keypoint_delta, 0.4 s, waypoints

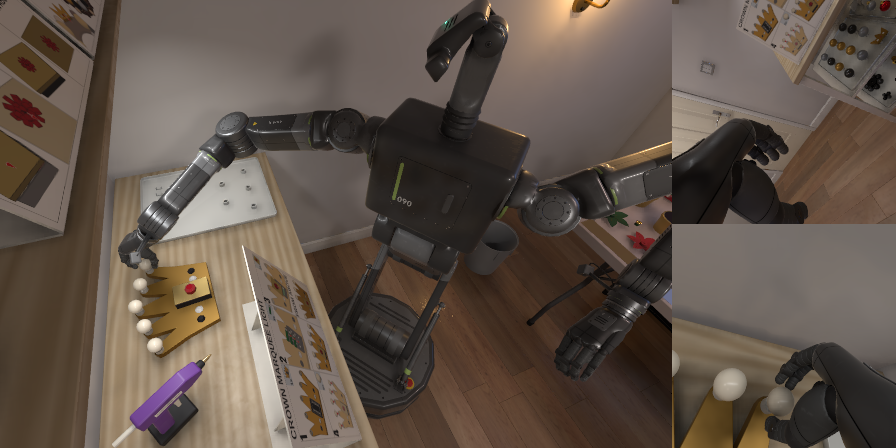R -508 839 551, 1 100 1, -99 1 11, 38, tips 15 20 124, 24 73 126, 6 74 125, -10 41 61, -22 40 55. L 566 734 259, 4 89 -45, 94 11 32, 60, tips 15 -9 124, 21 -84 125, 4 -84 125, -12 -85 122, -27 -84 111. Base. Camera 896, 4 75 66, 100 -5 0

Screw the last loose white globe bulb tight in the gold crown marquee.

R499500501494499534509499463t500500500i500500500m500500500r500499503l500500503 L500500500500500500500500499t500500500i500500500m500500500r500499500l499497498 B500500500
